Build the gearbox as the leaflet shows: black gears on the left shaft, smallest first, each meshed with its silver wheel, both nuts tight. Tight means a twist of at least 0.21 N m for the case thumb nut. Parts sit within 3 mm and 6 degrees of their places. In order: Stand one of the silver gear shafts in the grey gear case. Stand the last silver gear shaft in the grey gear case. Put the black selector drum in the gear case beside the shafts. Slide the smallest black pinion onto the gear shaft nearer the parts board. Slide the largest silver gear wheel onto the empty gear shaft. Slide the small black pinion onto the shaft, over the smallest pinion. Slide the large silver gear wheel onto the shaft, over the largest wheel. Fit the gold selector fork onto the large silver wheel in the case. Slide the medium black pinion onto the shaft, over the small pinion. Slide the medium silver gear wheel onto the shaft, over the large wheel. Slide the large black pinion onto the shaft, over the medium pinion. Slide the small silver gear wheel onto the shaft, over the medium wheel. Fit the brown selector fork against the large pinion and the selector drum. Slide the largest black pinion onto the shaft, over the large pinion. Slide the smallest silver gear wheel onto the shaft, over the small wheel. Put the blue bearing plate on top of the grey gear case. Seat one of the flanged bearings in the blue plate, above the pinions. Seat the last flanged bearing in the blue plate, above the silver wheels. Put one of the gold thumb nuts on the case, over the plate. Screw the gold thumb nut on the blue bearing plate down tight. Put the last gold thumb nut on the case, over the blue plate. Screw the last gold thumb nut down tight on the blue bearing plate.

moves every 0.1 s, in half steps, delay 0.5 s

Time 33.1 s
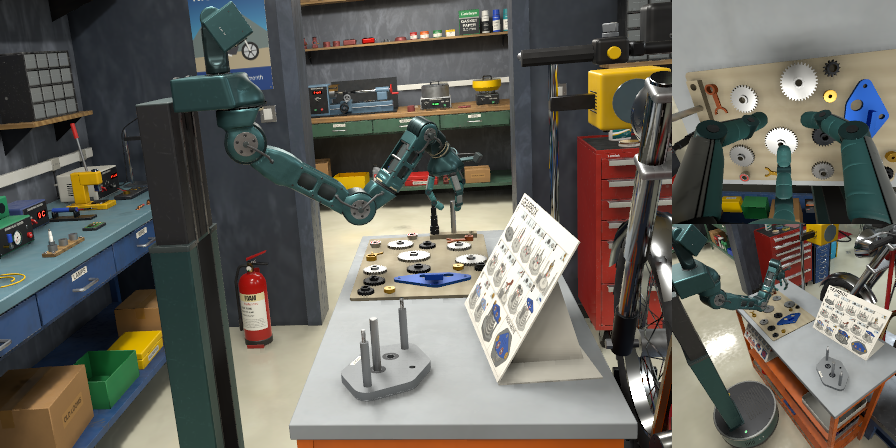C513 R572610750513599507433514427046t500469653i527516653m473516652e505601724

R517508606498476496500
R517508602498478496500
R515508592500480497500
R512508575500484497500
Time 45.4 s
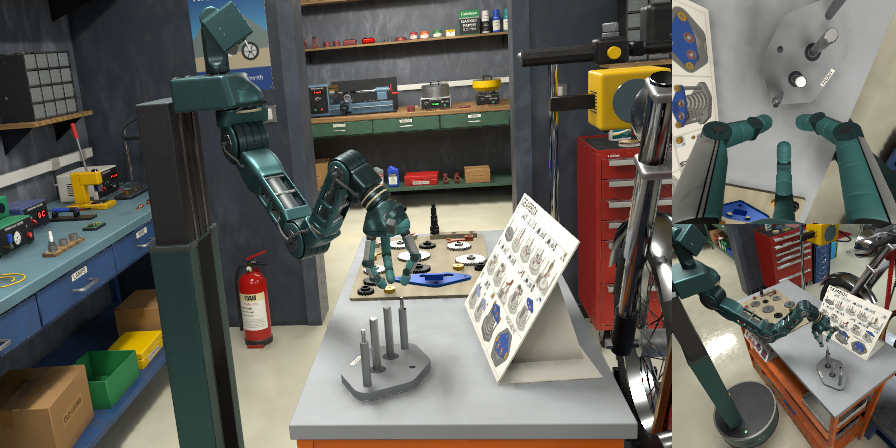C513 R519612604504599489409508542033t500475652i522512652m478513652e474602657

R555504594502478504500
R552502595503478502500
R551502594503480502500
R546504593503480502500
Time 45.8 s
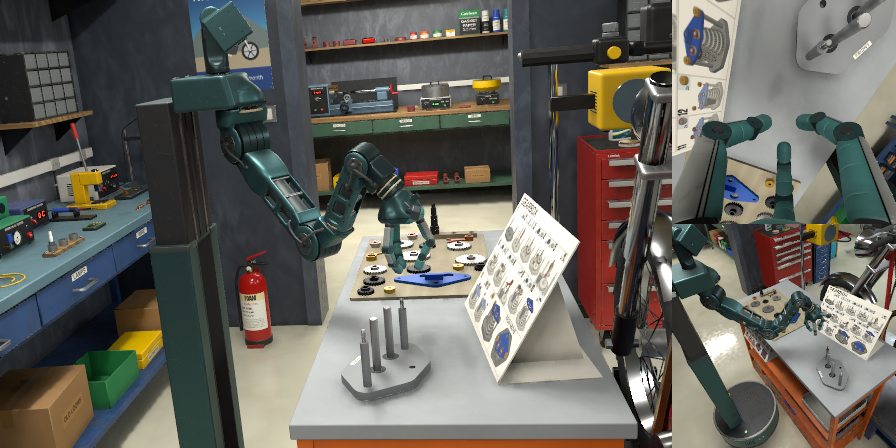C513 R528613626503599490403505522036t500474652i523513652m477513652e480607666

R545506595503480502500
R543506598502480501500
R537506601502480501500
R532506602502480501500
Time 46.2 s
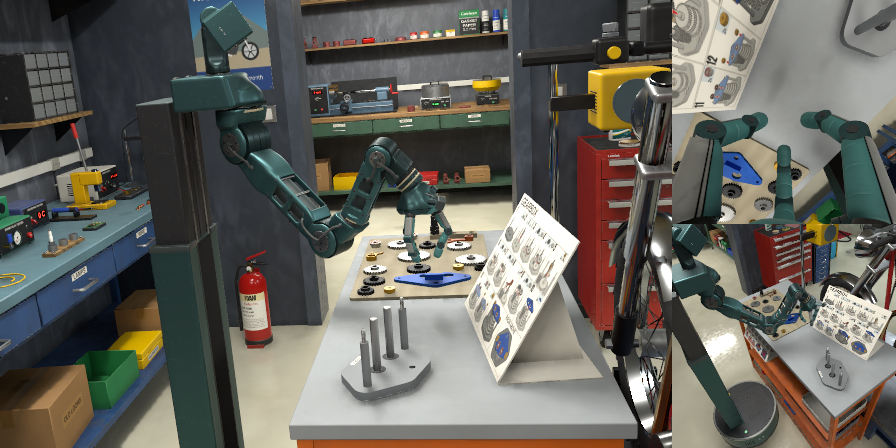C513 R540613646502600491400503505045t500469652i527516652m473516652e487608676

R528504604503480502500
R527504606503480502500
R525502605504482501500
R523502608504482501500
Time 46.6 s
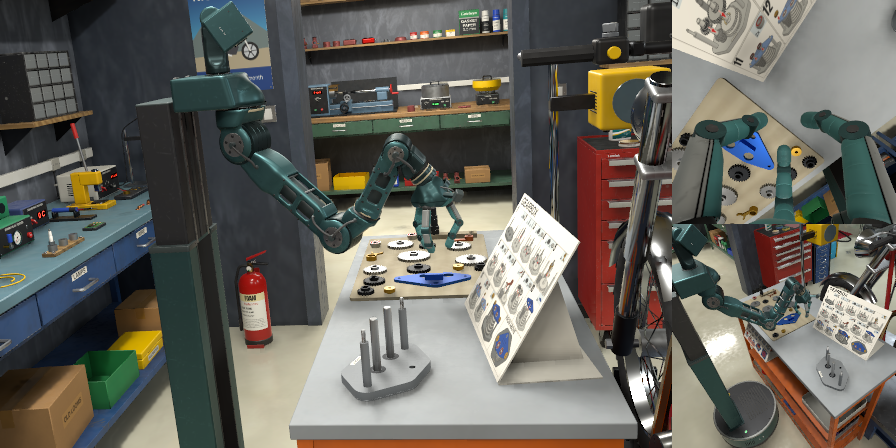C513 R549614667502600493400501490046t500469652i527516652m473516652e493609686

R521500607502480501500
R518498605502480501500
R512498605503482500500
R511500607504482501500
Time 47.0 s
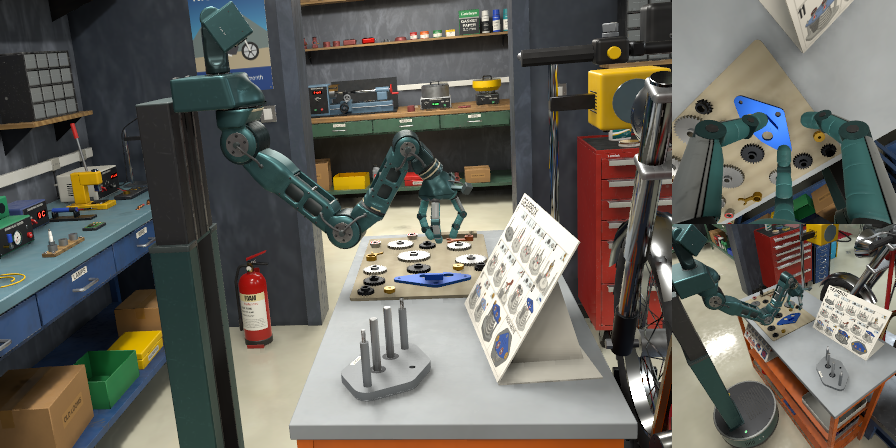C513 R556615690501600494403499476046t500469652i527516652m473516652e497609698

R510500609503482502500
R508498607502484501500
R507498609503484500500
R509498610503484500500
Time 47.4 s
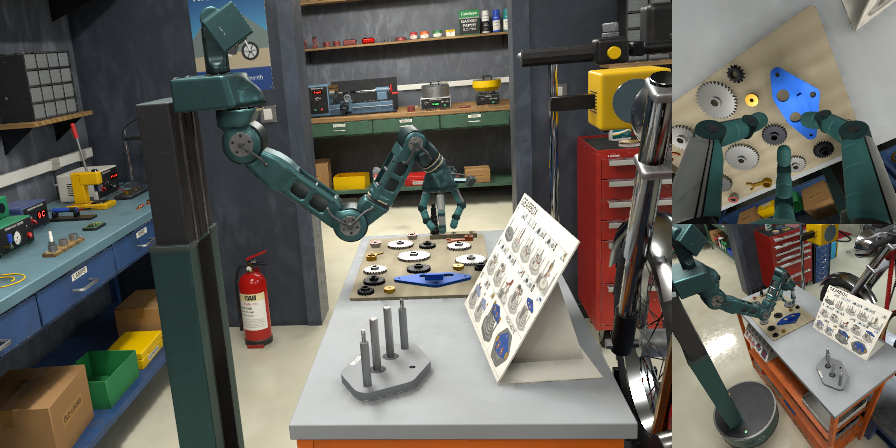C513 R560615713501600496408499462046t500469652i527516652m473516652e500608710

R510498609503484500500
R508498607503484500500
R510496606503484500500
R508496607502484501500
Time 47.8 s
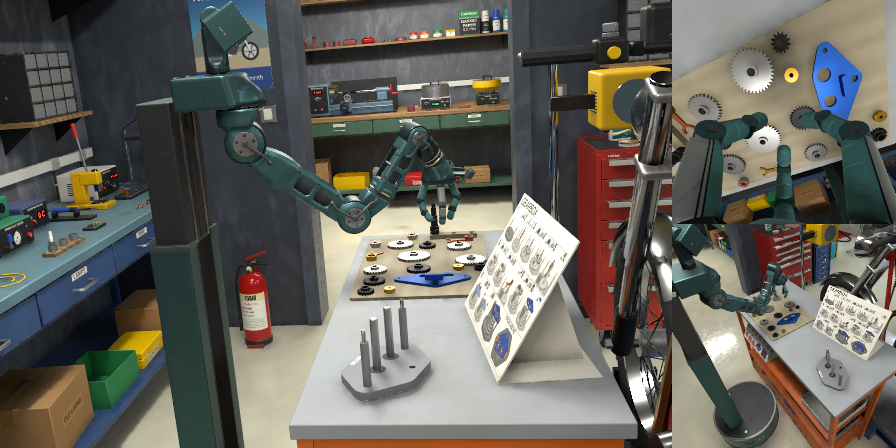C513 R562615736500600497413498451046t500469652i527516652m473516652e502606722

R508498607503484500500
R508500607503486500500
R507502606501486498500
R504504607501486498500
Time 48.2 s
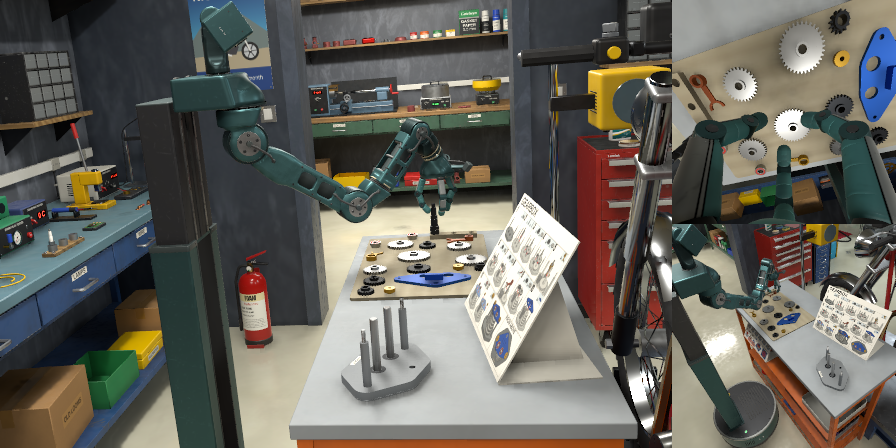C513 R564615760500600499420499440046t500469652i527516652m473516652e503602734

R501504600501486498500
R501504590503488500500
R502504568503490500500
R501504546501494498500
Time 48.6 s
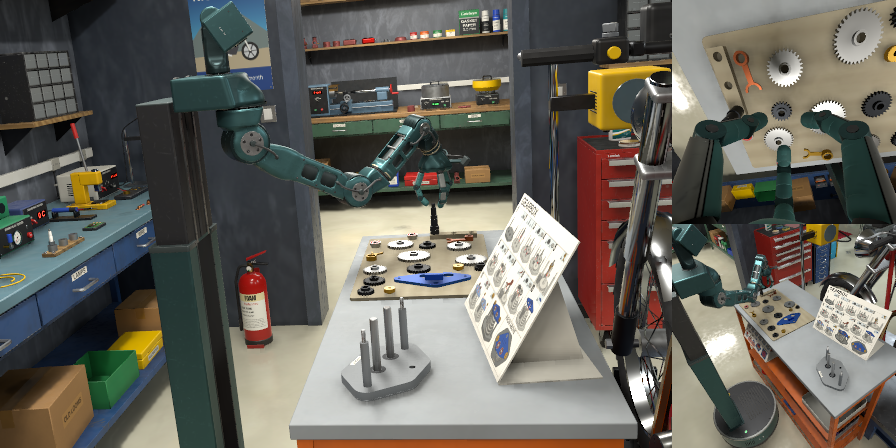C513 R566615784499600499427499432046t500469652i527516652m473516652e504594746

R502502521
hold
R500500500
hold
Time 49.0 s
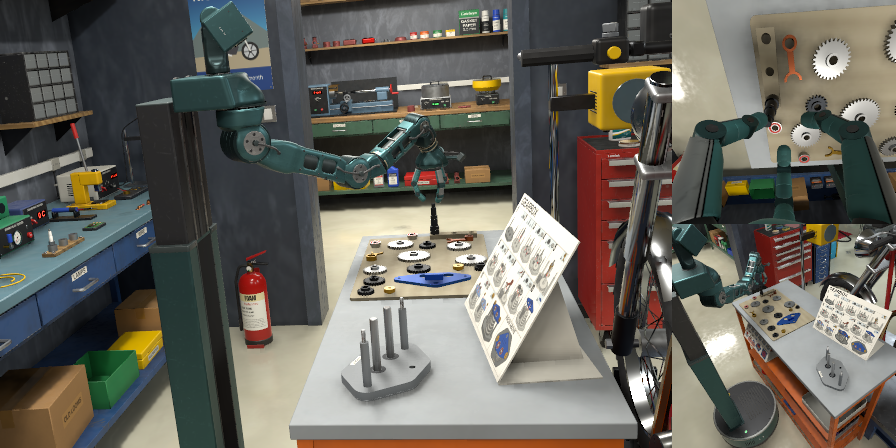C513 R566616804498600499434498425046t500469652i527516652m473516652e503583757

Ri499499500m502499500
R501512498t500504500i496498500m504498500
R501528498
R501542498t500504500i497498500
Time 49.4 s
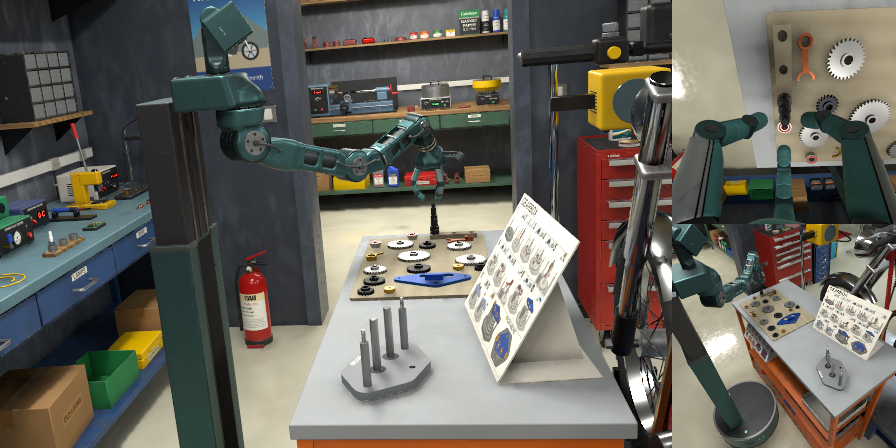C513 R566616809499600499435499424046t500469652i527516652m473516652e503579760

R501550498t500504499i494497498m507496498
R501546498t500500501i499500500m501500500
R500532500t500502500i496498499m504498499
R502518501t500499501i501501501m499500501
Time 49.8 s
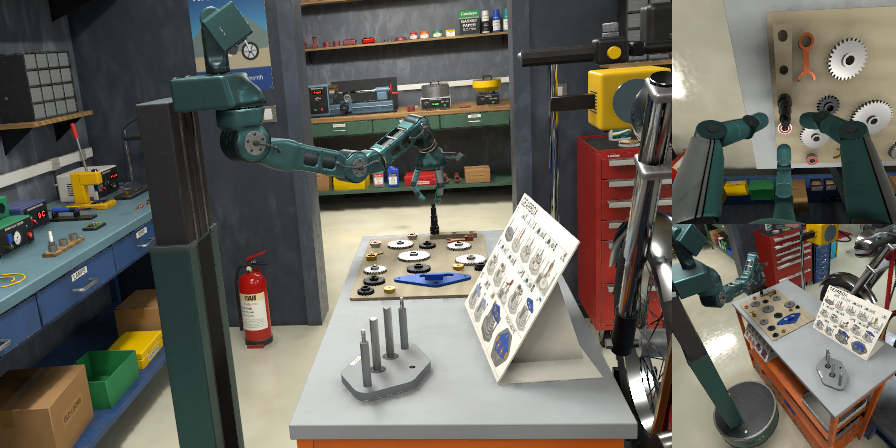C513 R566618809499600500435499424041t500471652i525515652m475514653e503580760

Rt500505500i496498501m504497501
R500502500t500510500i492495501m509495501
Rt500512500i490494500
Rt500507497i491495495m510494495
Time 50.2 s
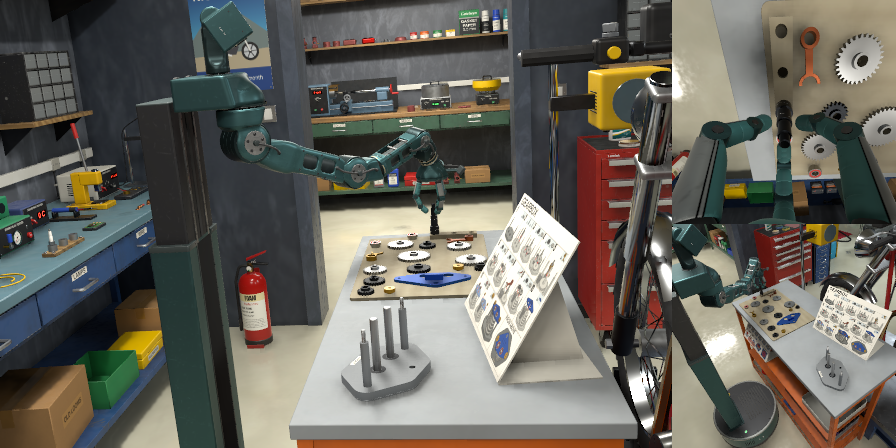C513 R567628809499600499435499424033t500474652i521512652m479512652e502584759

Rt500514492i481489488m519489487
Rt500518489i476486483m524486482
Rt500519490i475486483m525485482
Ri475485482m526485481
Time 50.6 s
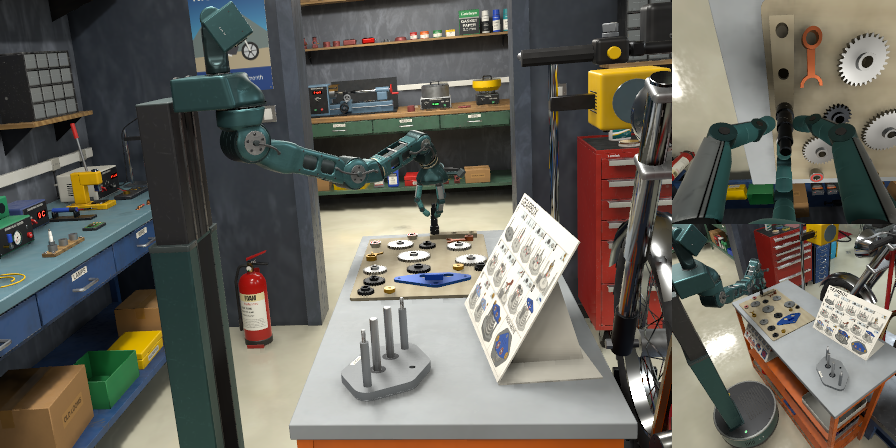C513 R567630809499600500435499424020t500482652i516509653m485509653e502584759

Rt500518490
R500482500t500518489
R500464500
R500456500
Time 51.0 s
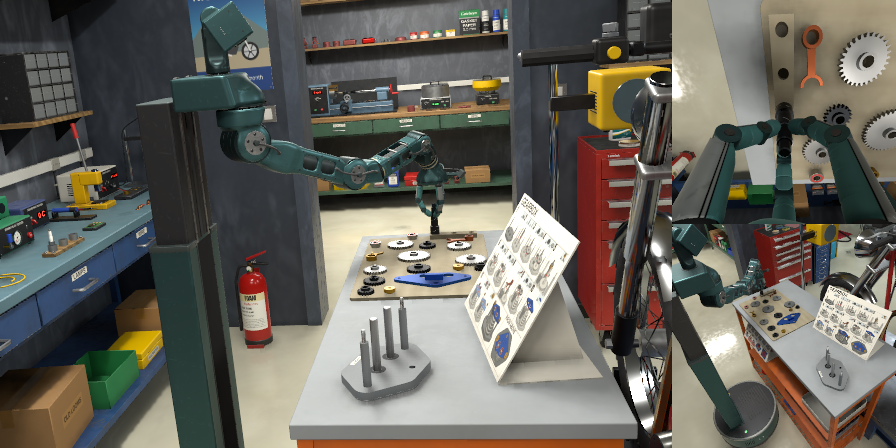C513 R567630809499600499435499424010t500487650i512507651m488507651e502584759

R500460500
R500474500
R498488499
hold
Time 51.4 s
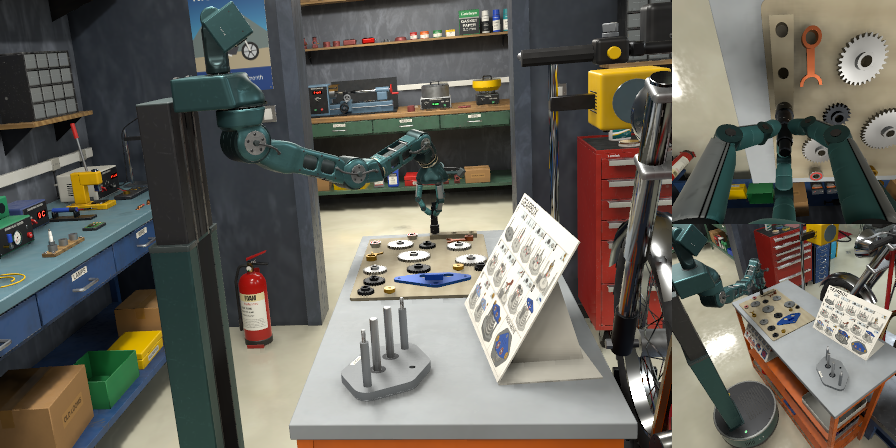C513 R567628809499600500435499424010t500487651i512507651m489506651e502584759

hold
R500496473
R498492444500504500500
R501490414501506498500
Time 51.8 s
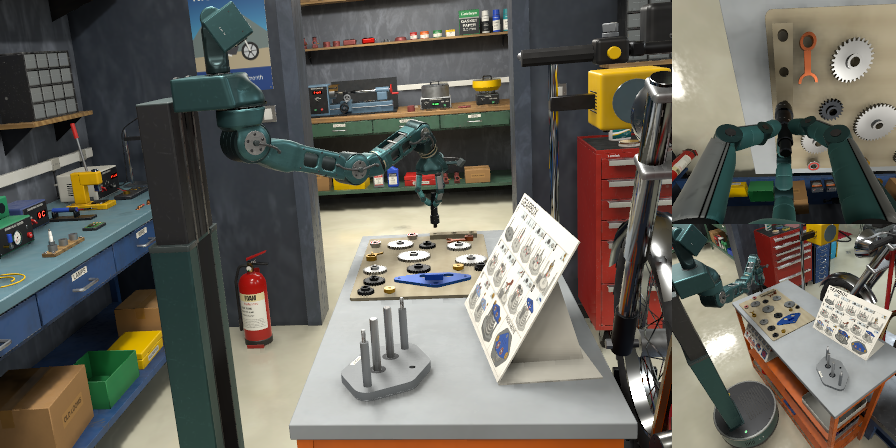C513 R567621809499600500435499424010t500487650i512507651m489507651e503581760

R502488395500508500500
R502488385499510502500
R499486386499510502500
R495488388500508500500
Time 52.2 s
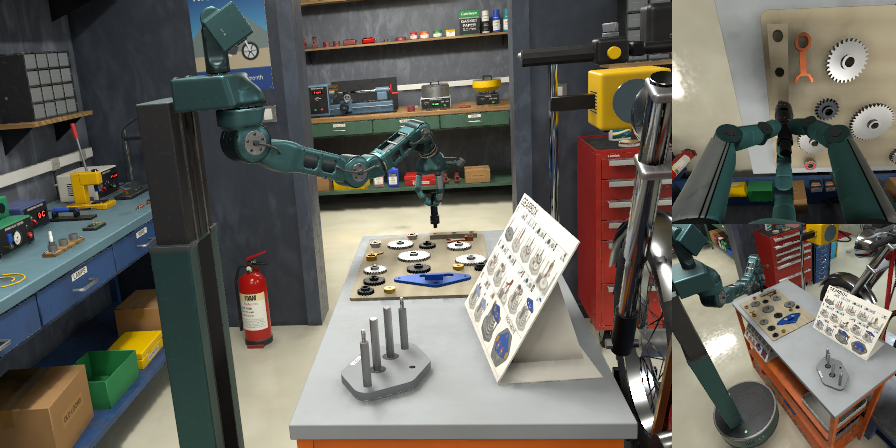C513 R567621805500600499435499424010t500487650i512507651m489507651e503583759

R497490389500508500500
R500490394499508502500
R502490405499508502500
R502492430499506502500
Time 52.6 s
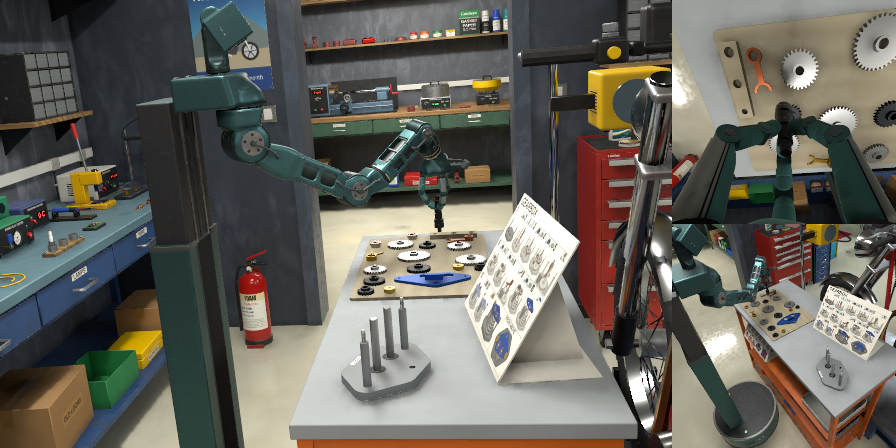C513 R567619783500600500430500428010t500487650i512507651m489507651e503594748

R501496454
R498496479
R499498494
hold
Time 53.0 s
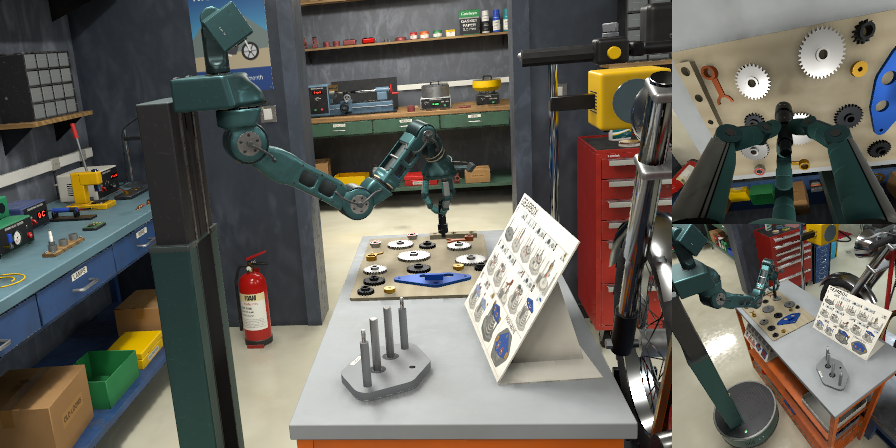C513 R567617760500600500426501433010t500487650i512507651m489507651e503600735

hold
hold
B500500495
B500500485
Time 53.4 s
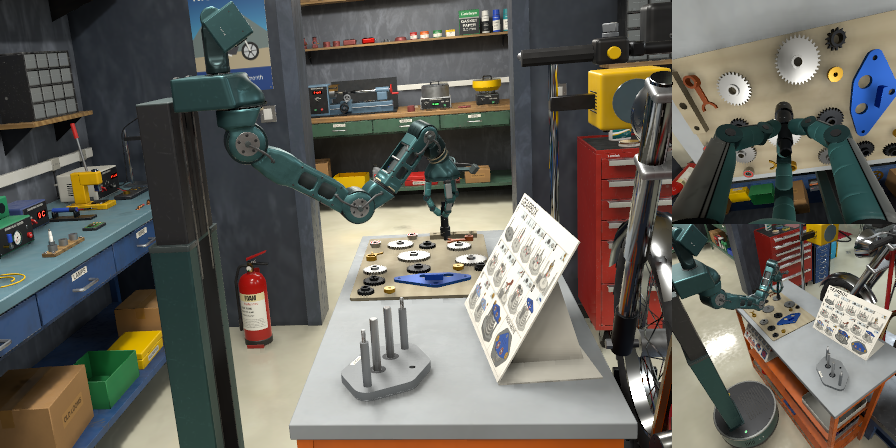C513 R566616751500600500425500434010t500487650i512507651m489507651e504601729

B500500473
R500496497 B500500462
R499496494 B500500452
R499498494500502500500 B500500444
B500500437
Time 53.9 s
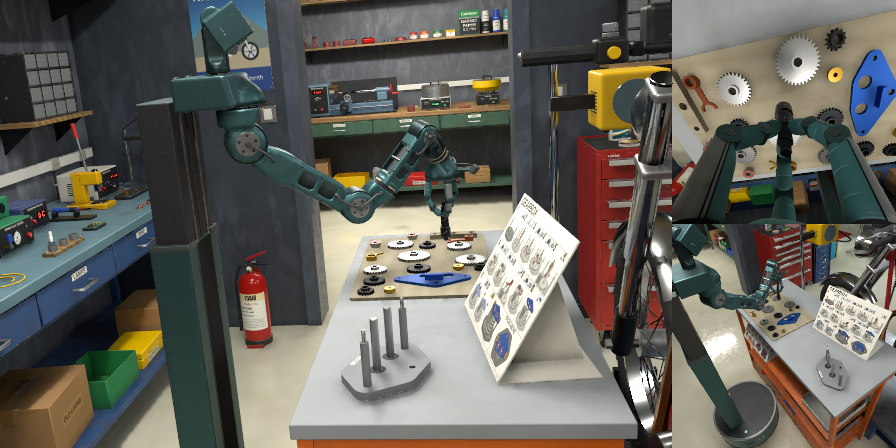C513 R567616751500600500425500434010t500487650i512507651m489507651e504601729

B500500431
B500500425
B500500422
B500500420
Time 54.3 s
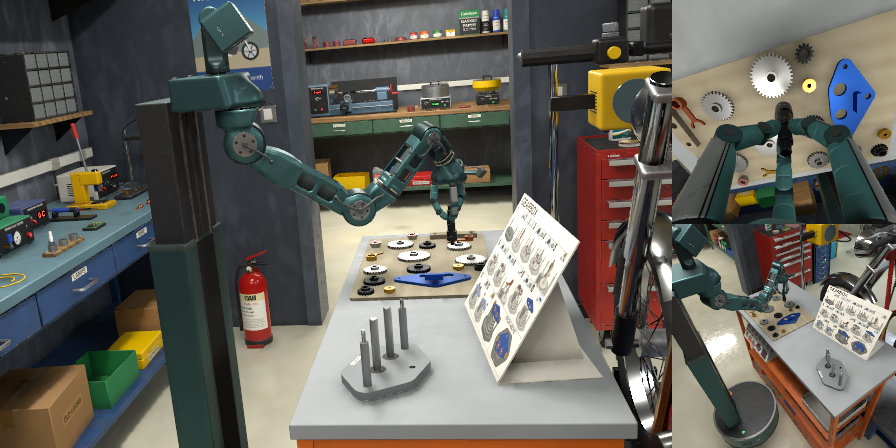C513 R570616735500600500418499443010t500487650i512507651m489507651e505601720

B500500420
B500500422
Rm526486482 B500500424
B500500429
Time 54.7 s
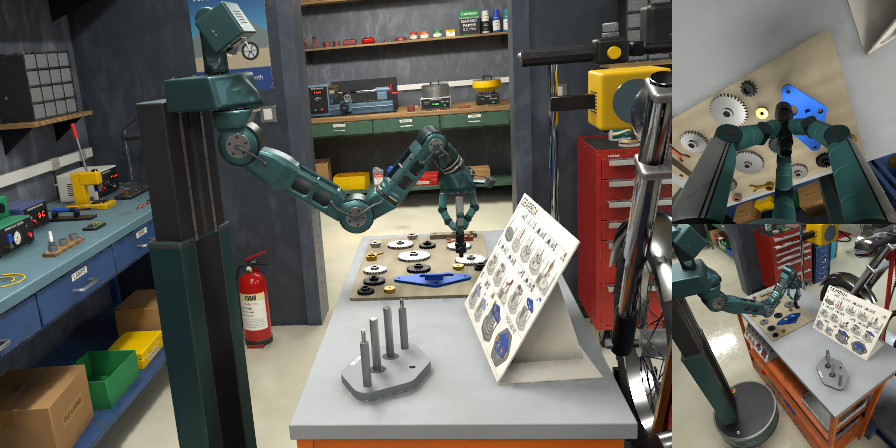C513 R570616703499600500408499461010t500487650i512507651m489507651e504601702

B500500435
B500500442
Ri474485481m526486481 B501500451
B501500460
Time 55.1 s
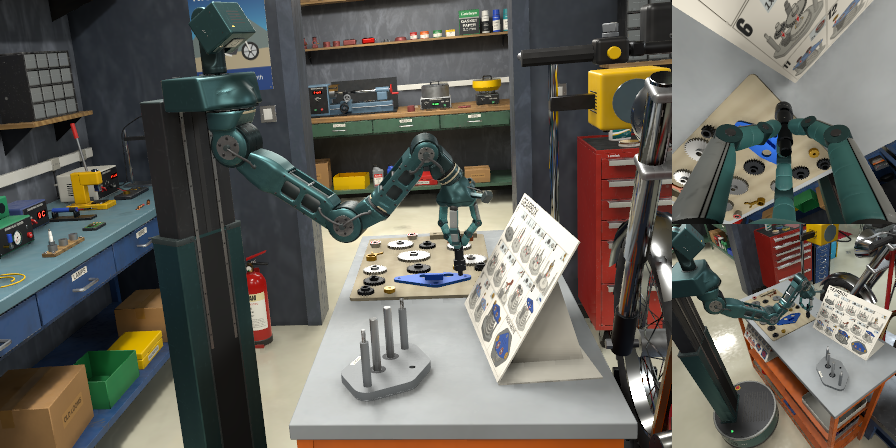C513 R562616667499600500401499485010t500487650i512507651m489507651e497601682

R502498501m526486481 B500500470
Rm526487481 B500500481
R502496504m526487481 B500500492
Rm526487481
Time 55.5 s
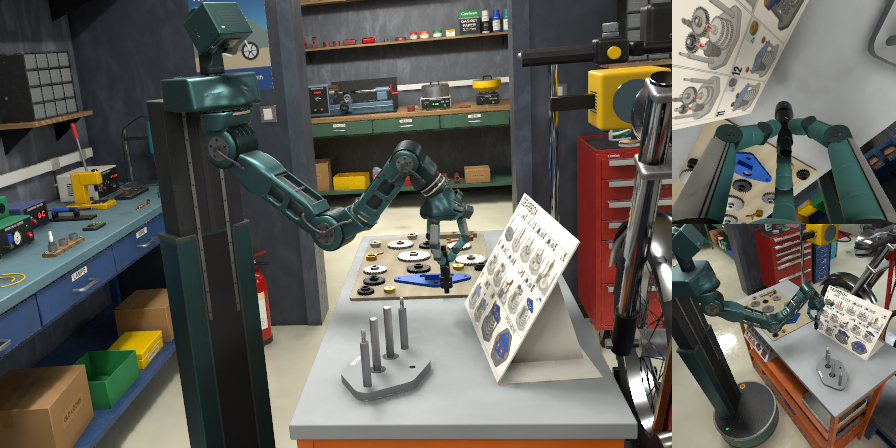C513 R549616639499600500400499504010t500487650i512507651m489507651e488601666

R500498503m526487481
Rm526487481
Rm526487481
Rm526487481
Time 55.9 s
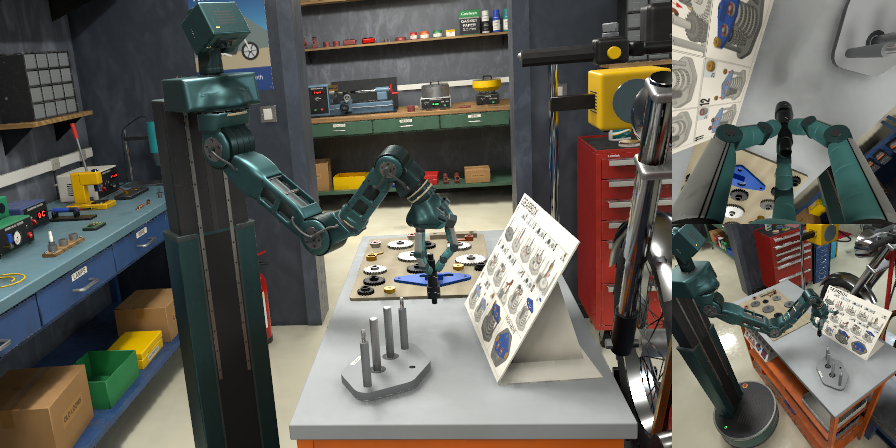C513 R541616627499600500401499514010t500487650i512507651m489507651e483601660

Rm526487481
Rm526487481
Rm526487481
Rm526487481
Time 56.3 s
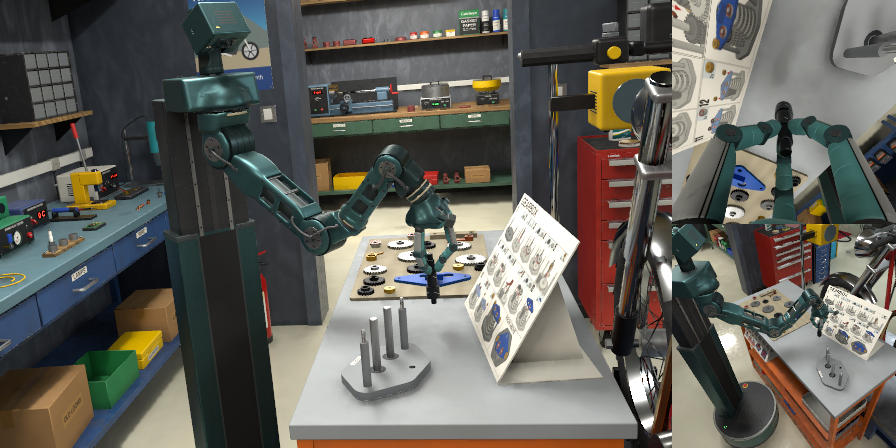C513 R541616627499600500401499514010t500487650i512507651m489507651e483601660

R498498499m526487481
R493498482500504500500m526487481
R488500462500510500500m526487481
R481500437500518500500m526487481
R476502421500522500500m526487481
R472500410500524500500m526487481
R470498409499524502500m526487481
R469502410499524502500m526487481
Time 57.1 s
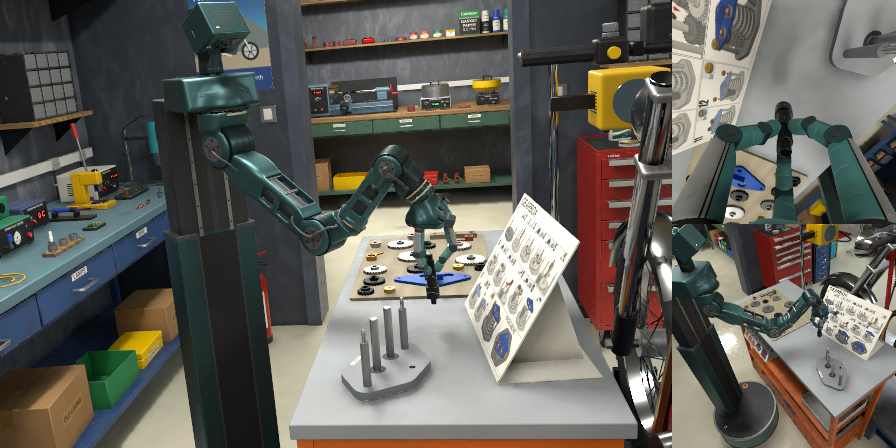C513 R540616626499600500401499515010t500487650i512507651m489507651e483601659

R467504409499524502500m526487481
R465506408498524499500m526487481
R465506412498522499500m526487481
R464510424499518502500m526487481
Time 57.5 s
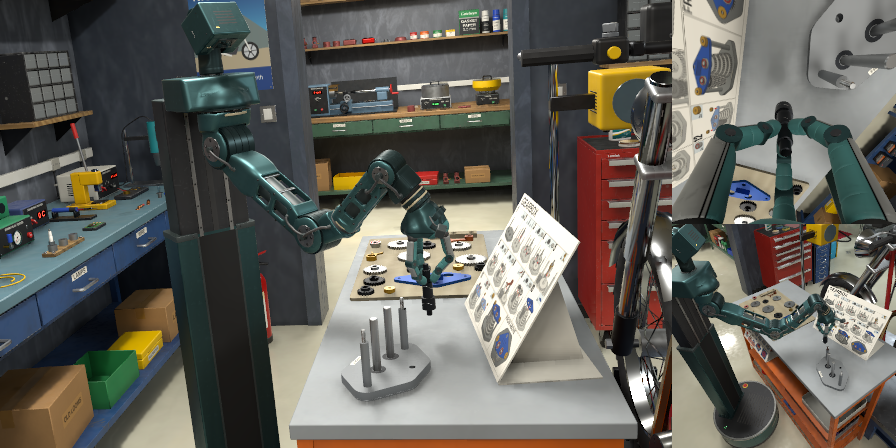C513 R536617610499600501405499530010t500487650i512507651m489507651e480597652

R466510438497514500500m526487481
R475514460497510500500m526487481
R485516477498506499500m526487481
R493510490m526487481
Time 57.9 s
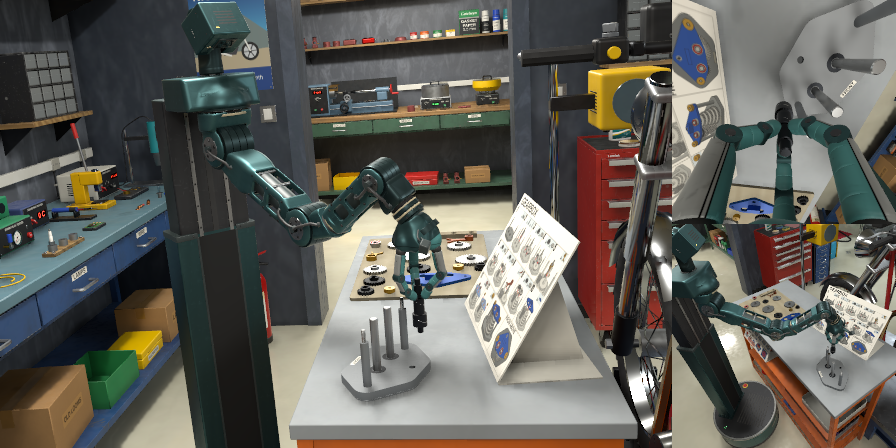C513 R529618590498600501412498547010t500487650i512507651m489507651e477591643

Rm526487481
R500498500m526487481
Rm526487481
Rm526487481
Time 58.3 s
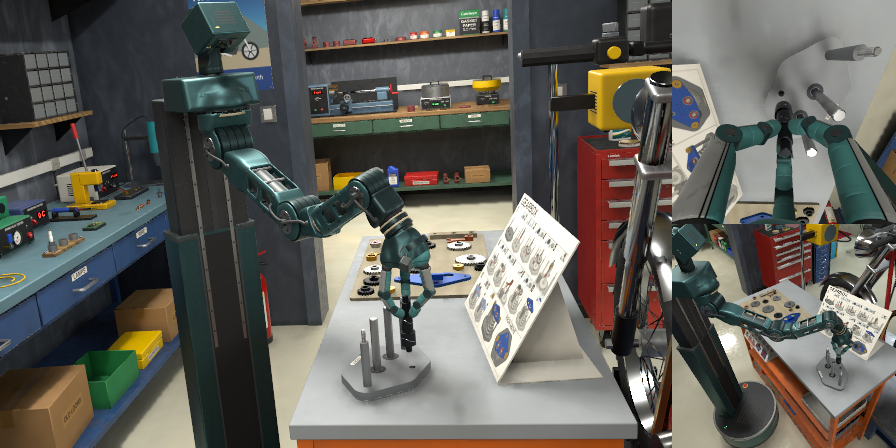C513 R522621576498600501417497556010t500487650i512507651m489507651e473586637

R508498493502500501500m526487481
R513500485503500502500t501518490m526487481
R511506485m526487481
R505514494t501518490m526487481
R501514498500500500500m526487481
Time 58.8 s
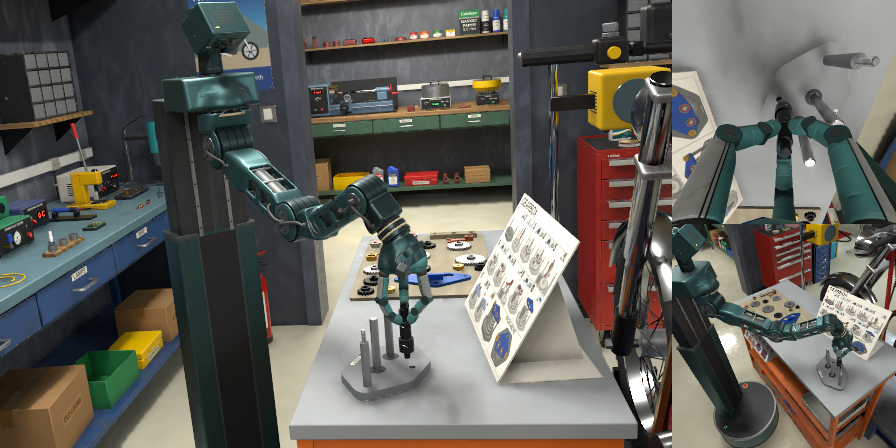C513 R521623575498600501418498557010t500487650i512507651m489507651e472586636

R500510500m526487481
R500506500t501518489m526487481
R502504501t501518489m526487481
Rm526487481
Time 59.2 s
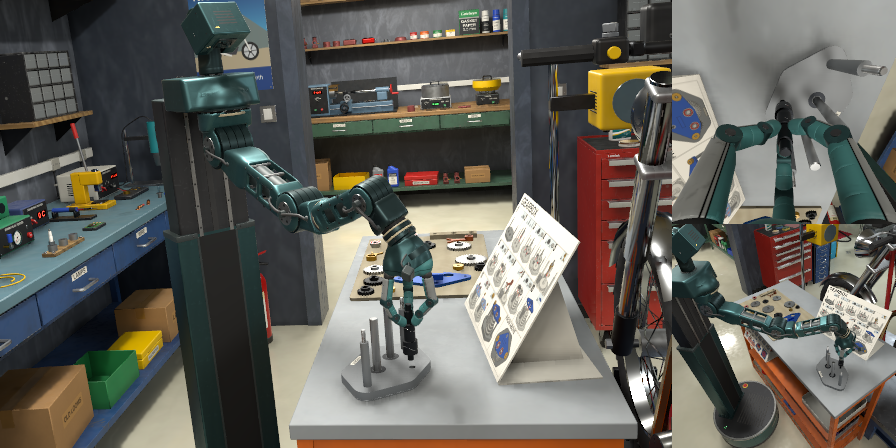C513 R523624573497600502418496557010t500487651i512507651m489507651e474580635

R499498502m526487481
R496498499m526487481
R497500498m526487481
R500500497m526487481
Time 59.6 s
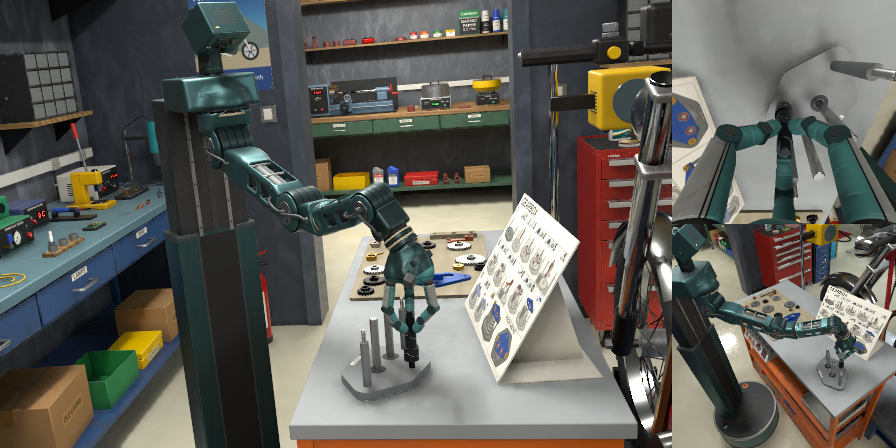C513 R523627572497600502418496557010t500487651i512507651m489507651e474580635

R503500500m526487481
R502504501m526487481
R499512502m526487481
R497516500m526488481
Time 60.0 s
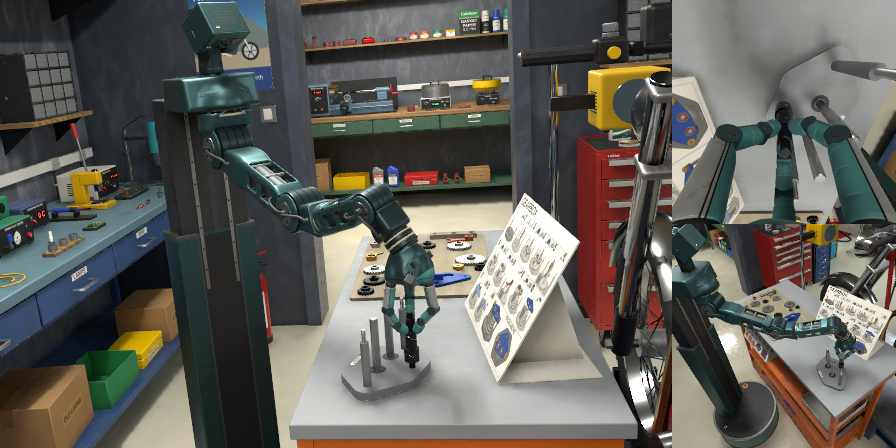C513 R523627572497600502418496557010t500487651i512507651m489507651e473581635

R498510499t501518490m526488482
R498504499t501518490m526488482
Rt501518490i475484481m526488482
Rt501518489i475484481m526488482
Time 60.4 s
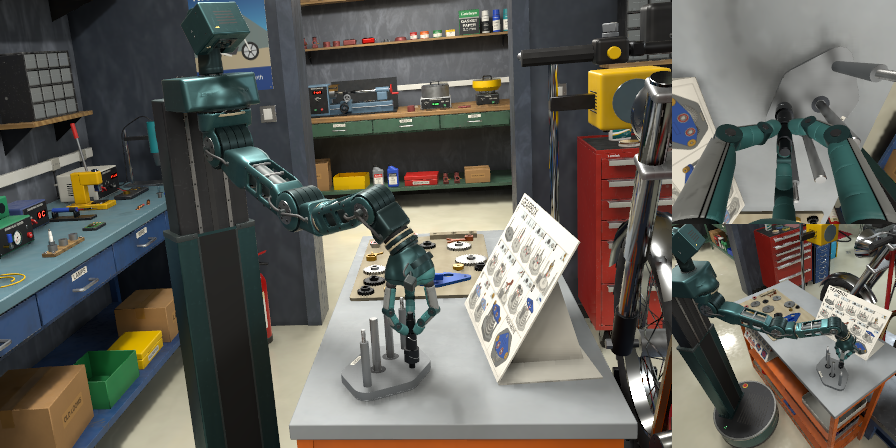C513 R523628572497600502418496557010t500487651i512507651m489506651e474580635

R500498500t501518489i475484481m526488482
R500500500t501515492i479487486m522490486
Rt500506497i491495495m509496495
R500498500t500499500i501500500m499500500
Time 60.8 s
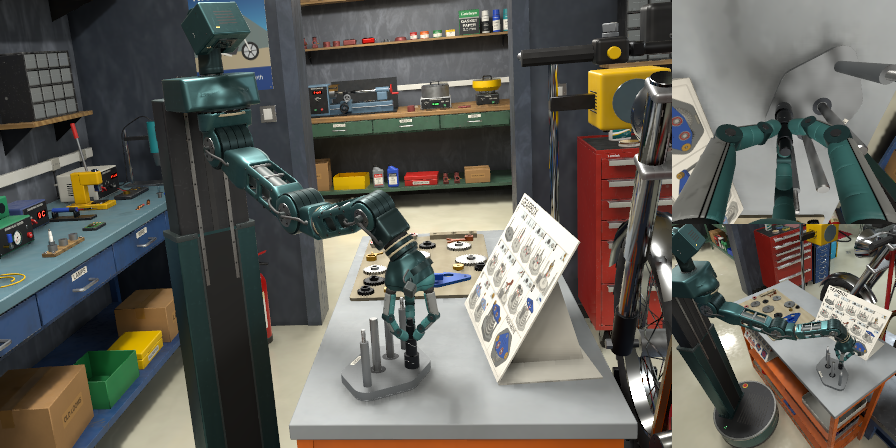C513 R523630572497600503418496557010t500487651i512507651m489506651e473581635

Rt500499500
R500494500t500498500i501501500m499501500
R499476502i501501499m499501499
R498454503t500495500i504502500m495503500
R499444504t500492501i506504500m492505500
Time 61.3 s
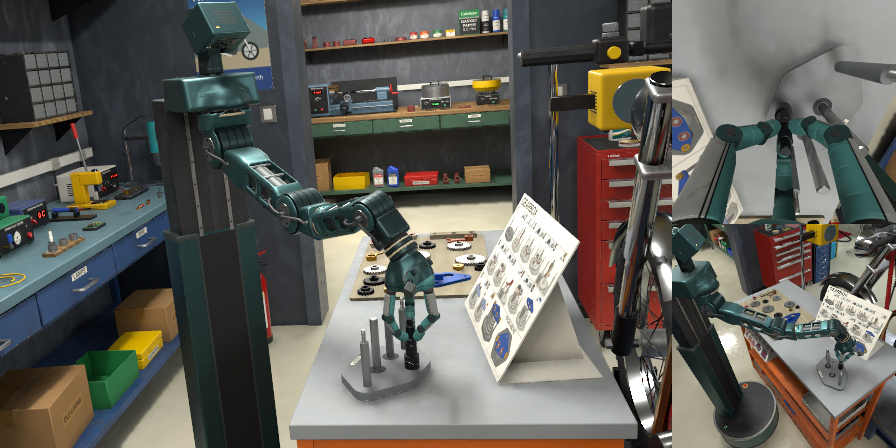C513 R523631572497600502418496557011t500487651i513507651m488507651e473581635

R502448507t500493501i506503501
R516458522502494501500t500495501m496502501
R531468542502490501500
R546480566500486500500
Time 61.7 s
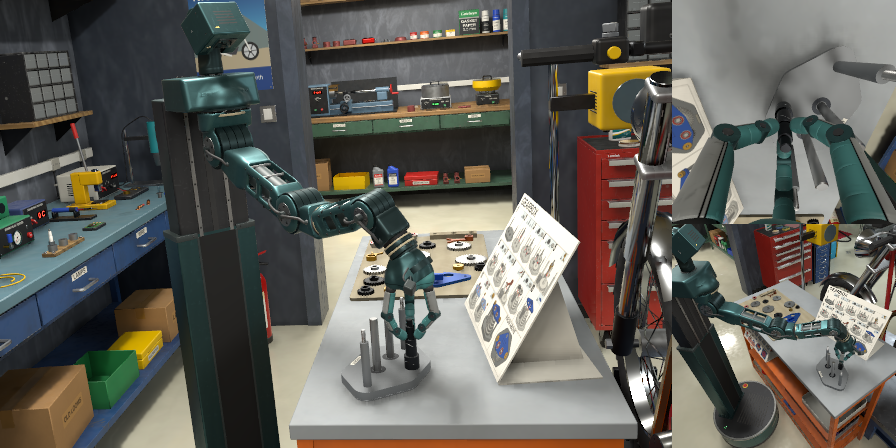C513 R523628572497600502418496557016t500484651i515509652m486508652e473581635

R556492583501482498500
R559502592501478498500
R558506594500478500500t500498500i502501500m498501500
R552510595502480501500t500493500i506504500m494503500
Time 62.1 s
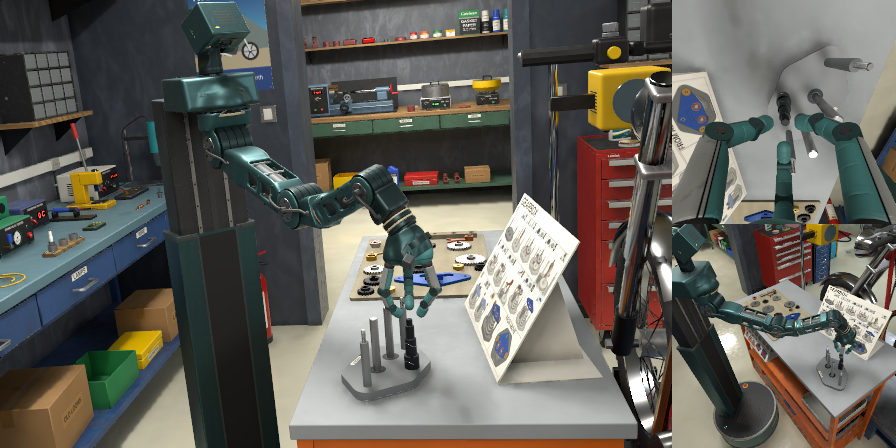C513 R524618574497600502417496556032t500476652i521512652m479512652e475578635

R548512594503480500500
R541514597501478498500
R537514599501478498500
R535514602501478498500
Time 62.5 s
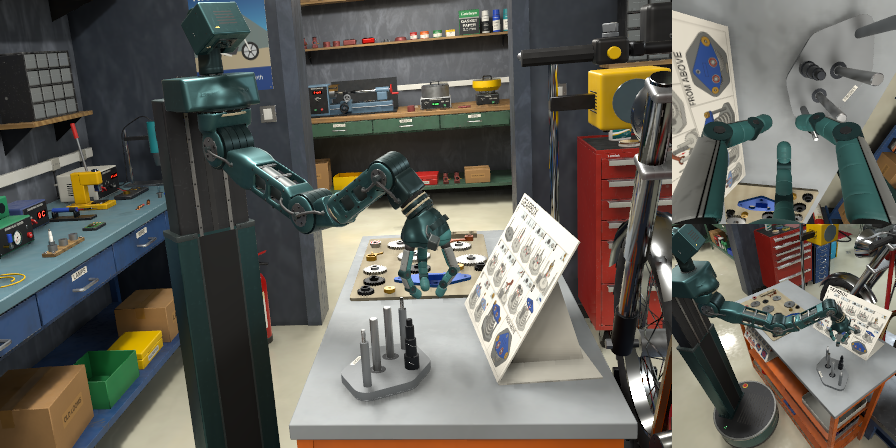C513 R535615591498600502410497544033t500475652i521512652m478513653e481584642

R532514605500480500500
R530514606500480500500
R528516604501478498500
R528516604501480498500
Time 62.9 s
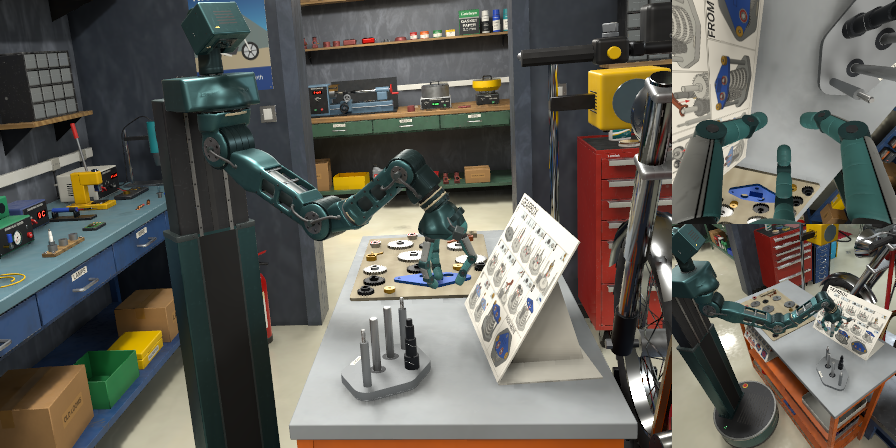C513 R546617611498600501405497530046t500468652i527515652m473516653e486591653

R528516607500480500500
R530518608500480500500
R533518608501480498500
R536518603501482498500
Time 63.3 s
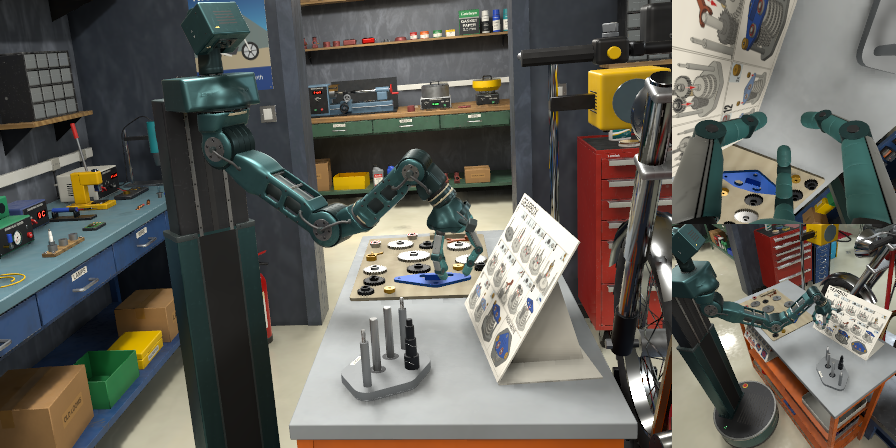C513 R553620634498600501401498514047t500468652i527516652m472516653e489598665

R539520600500482500500
R540524598500482500500
R543526598501482498500
R541526597501482498500
